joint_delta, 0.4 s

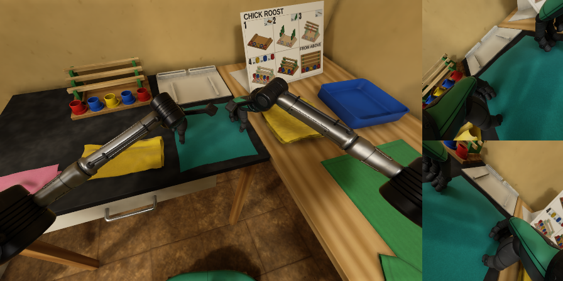R joints 56 35 -55 87 42 -60 24, 610 -126 816, 1 0 -100, 94 33 1, 41, tips 15 15 125, 21 70 125, 4 71 125, -13 71 122, -28 73 109. L joints 51 24 -55 95 17 -81 58, 569 68 815, 1 0 -100, -99 -10 -1, 40, tips 14 -15 124, 21 -70 125, 4 -71 125, -13 -71 122, -28 -72 109. Torso joints 233. Base. Head -3 42. Camera 138 -5 1281, 65 -4 -76, -5 -100 1

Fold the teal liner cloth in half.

R498500499497498506498461t503532491i499485496m500491497r500495500l500495500 L498500498495496507501460t504467492i500517496m500508498r500505500l500506500 B500500500
